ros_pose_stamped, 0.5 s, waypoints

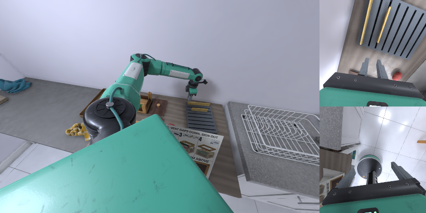R 430 -331 292, 0 0 -100, -34 -94 0, 110. L 627 470 154, 0 0 -100, -52 -85 0, 24. Base. Head 58 48. Camera 97 67 750, 35 57 -75, 85 -53 0
right_pose: {position: {x: 0.4297, y: -0.3308, z: 0.2924}, orientation: {x: -0.985, y: 0.171, z: 0.000, w: 0.000}}
right_gripper: {position: 0.1100}
left_pose: {position: {x: 0.6271, y: 0.4699, z: 0.1539}, orientation: {x: -0.962, y: 0.273, z: 0.000, w: 0.001}}
left_gripper: {position: 0.0238}
base: {forward: 0.0000, left: 0.0000, turn_left: 0.000}
head: {pan: 1.012, tilt: 0.839}

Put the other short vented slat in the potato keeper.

right_pose: {position: {x: 0.4295, y: -0.3312, z: 0.2923}, orientation: {x: -0.985, y: 0.171, z: 0.001, w: 0.000}}
left_pose: {position: {x: 0.6942, y: 0.4040, z: 0.1149}, orientation: {x: -0.945, y: 0.326, z: -0.001, w: 0.003}}
base: {forward: 0.0000, left: -0.0001, turn_left: 0.000}
head: {pan: 1.011, tilt: 0.839}
